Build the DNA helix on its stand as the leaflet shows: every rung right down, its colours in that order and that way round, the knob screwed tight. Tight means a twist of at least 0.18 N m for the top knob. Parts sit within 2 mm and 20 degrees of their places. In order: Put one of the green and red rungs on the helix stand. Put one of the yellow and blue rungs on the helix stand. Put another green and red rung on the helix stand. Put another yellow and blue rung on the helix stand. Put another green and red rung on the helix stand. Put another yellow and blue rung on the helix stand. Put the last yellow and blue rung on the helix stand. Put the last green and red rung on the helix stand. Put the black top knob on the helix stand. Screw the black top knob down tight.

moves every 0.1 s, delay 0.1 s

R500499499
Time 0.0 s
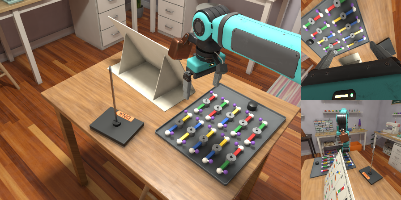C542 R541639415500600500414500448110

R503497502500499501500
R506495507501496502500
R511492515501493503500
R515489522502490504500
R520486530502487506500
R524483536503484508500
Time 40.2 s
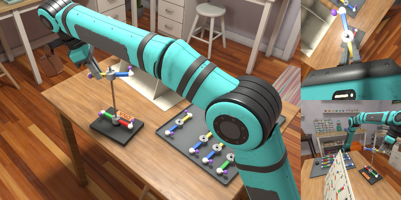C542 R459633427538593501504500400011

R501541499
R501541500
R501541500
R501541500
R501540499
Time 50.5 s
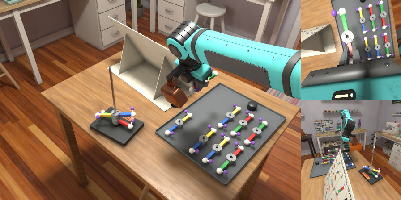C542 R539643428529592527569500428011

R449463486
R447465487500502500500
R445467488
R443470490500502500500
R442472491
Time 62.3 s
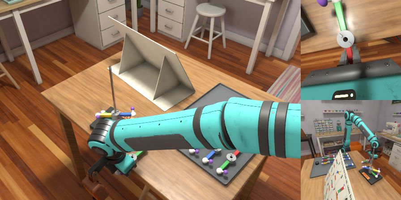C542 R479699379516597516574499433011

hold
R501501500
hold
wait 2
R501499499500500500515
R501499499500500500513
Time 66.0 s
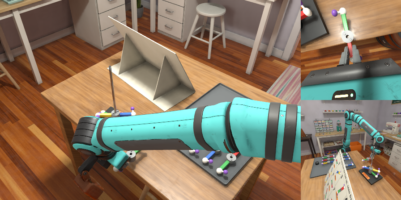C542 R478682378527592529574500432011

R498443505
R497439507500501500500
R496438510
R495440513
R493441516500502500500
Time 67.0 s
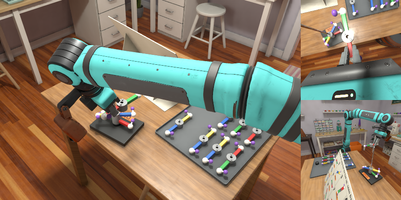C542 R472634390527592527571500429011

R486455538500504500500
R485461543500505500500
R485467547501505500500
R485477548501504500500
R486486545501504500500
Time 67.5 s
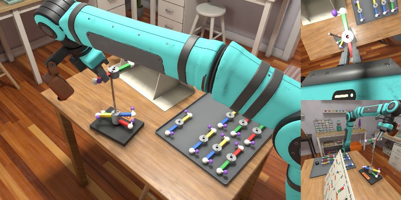C542 R466617408529592526566500425011

R489498537
R491507528
R495511517501501500500
R498510509
R500507503
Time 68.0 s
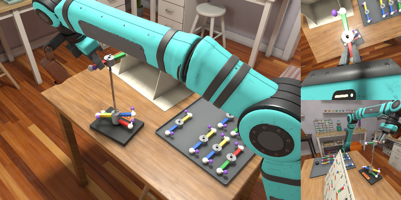C542 R461618421530592525564500423011

R501504501500500500500
hold
hold
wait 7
R501500500
R501501501
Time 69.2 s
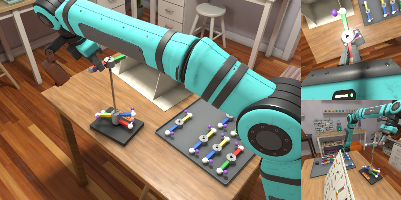C542 R461620422530592525564500423011

R501502501500501500500
R501502500
R501503500
R501503499
R502504500
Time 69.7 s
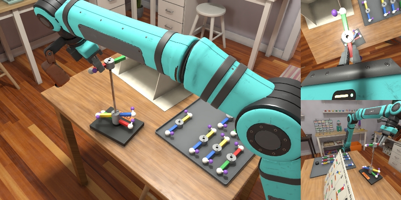C542 R461621422531592525563500422011

R502504499
R502504499
R501503499
hold
hold
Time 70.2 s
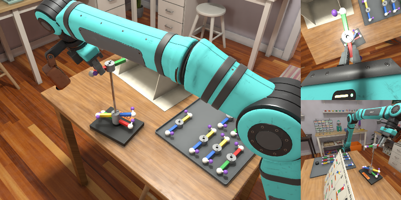C542 R461623422531592525563500422011

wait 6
R502499500
R502499501
R502500501
hold
hold
hold
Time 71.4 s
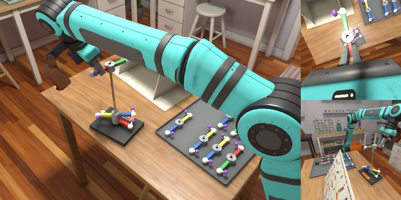C542 R461624422531592525563500422011

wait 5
R501500500
R501501499
R501502499
hold
R502501499
R502501500
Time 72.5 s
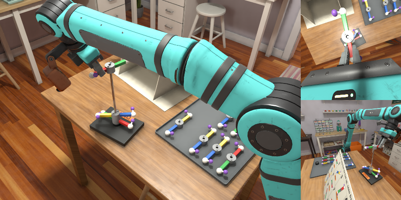C542 R461625422531592525563500422011

R502501500
R501501500
R501500500
hold
hold
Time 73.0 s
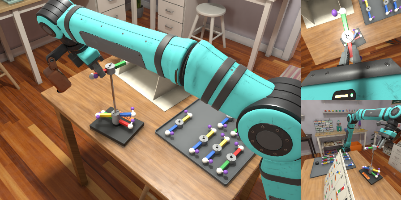C542 R461626422531592525563500422011

R502500500
R502502500
R502505500
R501507500
R501512500
R501517500
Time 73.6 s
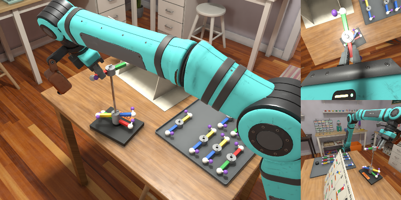C542 R461628422531592525563500422011

R501525500
R501531500
R501538500
R502542500
R502544500
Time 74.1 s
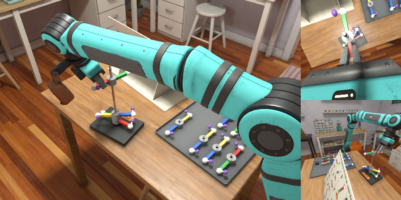C542 R461639422531592525563500422011

R501545499
R501545499
R501544499
R502539499
R502533500
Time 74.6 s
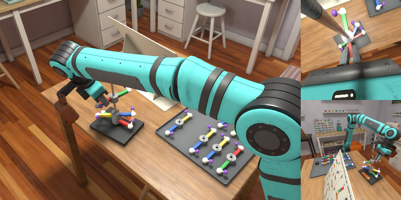C542 R461659422531592525563500422011

R501526500
R501518500
R501510500
hold
hold
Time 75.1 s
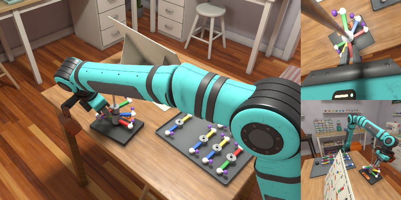C542 R461671422531592525563500422011

hold
R501501499
R501503499
R501504500
R501503500
hold
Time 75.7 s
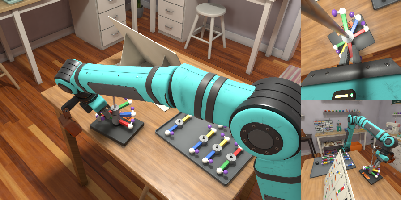C542 R461672422531592525563500422011

R501501500
hold
hold
R501501500500500501520
hold
hold
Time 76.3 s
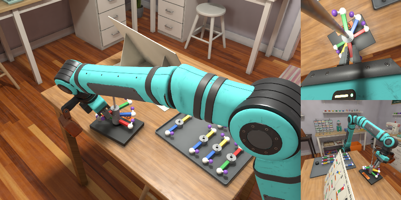C542 R461672422531592525563500422012

R502498499
hold
hold
hold
R499492498
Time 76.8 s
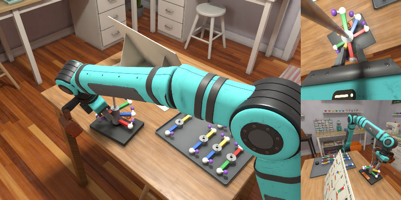C542 R461673422530592525563500422031

R496485495
R493474491
R491467487
R491458479500499500500
R496454472
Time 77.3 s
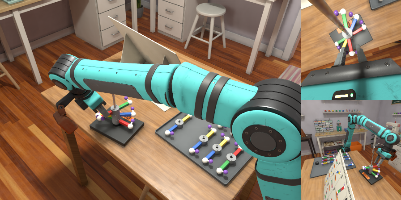C542 R458664419530592525563500422031

R510457466500498500500
R528466466500498500500
R546479474500497500500
R556491483499497500500
R561501494499497500500
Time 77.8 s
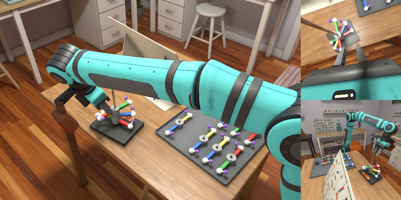C542 R467650406529592526566501425031

R562508501500498500500
R562513508500498500500
R561516512500498500500
R559520516
R557523518500498500500
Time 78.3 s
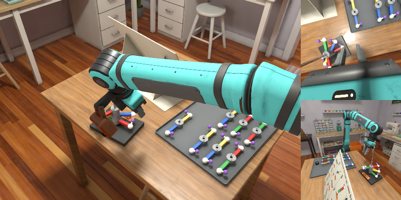C542 R493655408528592527568500427031

R554526521
R551529523
R546535523
R540539522
R531541517
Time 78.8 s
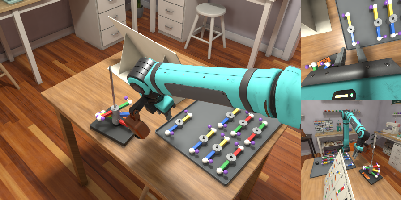C542 R515668417528592527569500428031

R522539513
R512532507
R506525503
R502521500
R501519500
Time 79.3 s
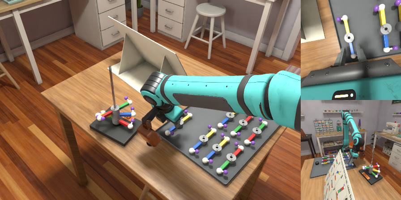C542 R522683422528592527569500428031

R501518499
R501515499
R501512499
R500508500
R500505500
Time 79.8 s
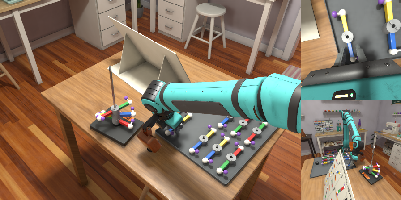C542 R522690422528592527569500428031

hold
hold
R501499499500499500469
hold
hold
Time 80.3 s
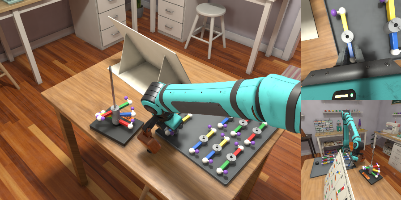C542 R522691422528592527570500428013

hold
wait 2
R501493500
R501487500
R500478500
R499471499
